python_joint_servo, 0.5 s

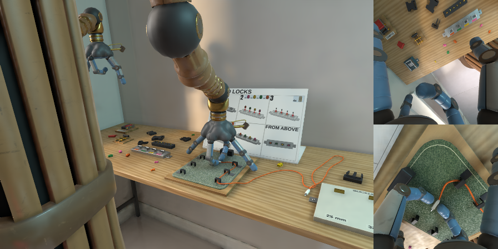R joints 6 0 -8 70 2 -69 -164, 502 -217 13, 1 4 -100, -96 27 0, 18, tips 0 -19 162, 144 0 159, 0 18 162, -144 0 159. L joints 8 9 4 106 -1 -115 78, 578 341 344, 0 0 -100, 0 -100 0, 195, tips 0 110 179, 144 0 159, 0 -110 179, 26 0 114. Torso joints 726. Base. Camera -325 -431 419, 89 36 -27, 36 -93 -8
right.servo_j([0.113, 0.000, -0.143, 1.225, 0.043, -1.209, -2.855])
right.gripper.move(0.018)
right.move_thumb(0.000, -0.019, 0.162)
right.move_index(0.144, 0.000, 0.159)
right.move_middle(0.000, 0.018, 0.162)
right.move_ring(-0.144, 0.000, 0.159)
left.servo_j([0.141, 0.163, 0.066, 1.851, -0.011, -2.013, 1.360])
left.gripper.move(0.195)
left.move_thumb(0.000, 0.110, 0.179)
left.move_index(0.144, 0.000, 0.159)
left.move_middle(0.000, -0.110, 0.179)
left.move_ring(0.026, 0.000, 0.114)
torso.move(0.726)
base.move(0.000, 0.000, 0.000)

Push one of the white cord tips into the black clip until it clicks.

right.servo_j([0.112, -0.003, -0.143, 1.230, 0.042, -1.212, -2.862])
right.gripper.move(0.019)
right.move_thumb(0.000, -0.019, 0.163)
right.move_index(0.146, 0.000, 0.158)
right.move_middle(0.000, 0.019, 0.163)
right.move_ring(-0.146, 0.000, 0.157)
left.move_index(0.146, 0.000, 0.158)
